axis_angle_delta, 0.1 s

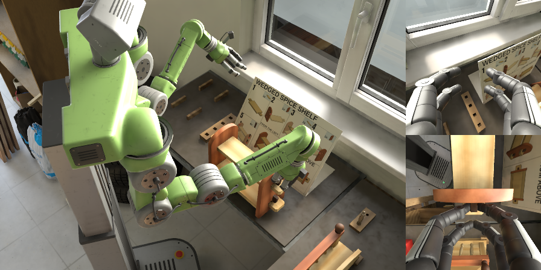R 517 -86 1012, -7 15 -99, 88 48 2, 5, tips 18 -9 146, 18 12 147, -18 4 145, -18 -5 145. L 503 416 1128, 69 -9 -72, -2 -100 10, 44, tips 18 30 147, 18 -30 147, -18 -30 147, -18 30 146. Base. Camera 82 -859 2201, 14 66 -74, 97 -24 -3

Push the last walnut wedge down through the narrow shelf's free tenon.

right position: 0.0 0.0 -0.6; rotation: 0.82 0.57 0.00 1.2; gripper: 0.0; thumb: 0.0 2.5 -1.4; index: 0.0 -3.9 -2.5; middle: 0.0 -3.2 -2.4; ring: 0.0 3.3 -2.3
left position: 0.0 0.0 0.0; rotation: -0.52 -0.85 0.03 0.1; thumb: 0.0 0.0 0.0; index: 0.0 0.0 0.1; middle: 0.0 0.0 0.0; ring: 0.0 0.0 0.0
base: 0.0 0.0 0.0
